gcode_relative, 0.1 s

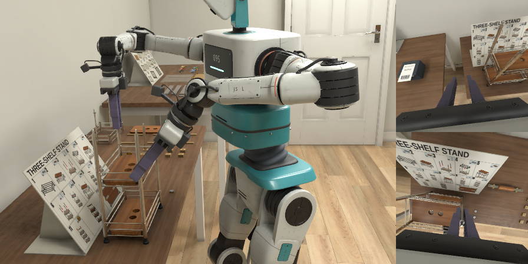R 436 -184 309, 0 0 -100, -47 -88 0, 11. L 472 233 304, 57 -29 -77, -46 -89 0, 32. Base. Camera 690 1231 729, -34 -89 -31, -93 37 -4

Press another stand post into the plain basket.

T1 G91 G1 X-0.1 Y0.0 Z-0.7 A0.0 B0.0 C0.0 S0.0
